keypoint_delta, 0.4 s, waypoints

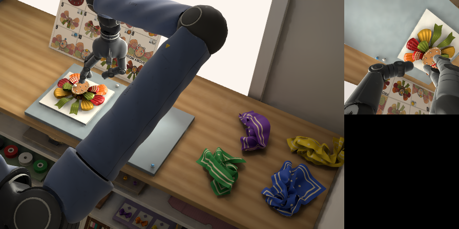R -104 1307 1373, 0 100 0, -100 0 2, 43, tips 0 16 158, 15 91 177, -15 71 178. Camera 1416, 6 73 68, 100 -8 0

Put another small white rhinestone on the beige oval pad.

R583516534505499491497500508t500500500i500500500m500500500
